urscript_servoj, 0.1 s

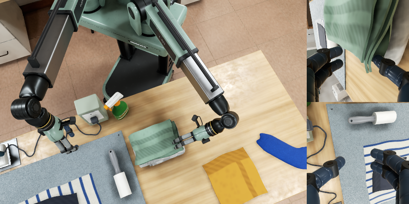R joints -22 104 268 13 -92 -20, 693 149 1154, 10 29 -95, 71 65 27, 40, tips 0 -29 146, 12 28 146, -12 28 146. L joints 57 82 171 52 -94 -104, 507 523 984, 56 -57 -60, -42 43 -80, 48, tips 0 33 145, 12 -32 146, -12 -32 147. Torso joints 707. Camera 700 507 2008, -30 -16 -94, -41 91 -2
servoj([-0.3791, 1.8213, 0.268, 0.2354, -1.6124, -0.3465]) # right
rq_move(174) # right
set_thumb([0.000, -0.029, 0.146]) # right
set_index([0.012, 0.028, 0.146]) # right
set_middle([-0.012, 0.028, 0.146]) # right
servoj([0.9931, 1.4271, 0.171, 0.9017, -1.6489, -1.8124]) # left
rq_move(158) # left
set_thumb([0.000, 0.033, 0.145]) # left
set_index([0.012, -0.032, 0.146]) # left
set_middle([-0.012, -0.032, 0.147]) # left
set_torso([0.707])

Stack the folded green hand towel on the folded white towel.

servoj([1.0071, 1.4084, 0.174, 0.9704, -1.6654, -1.8322]) # left
rq_move(157) # left
set_thumb([0.000, 0.034, 0.145]) # left
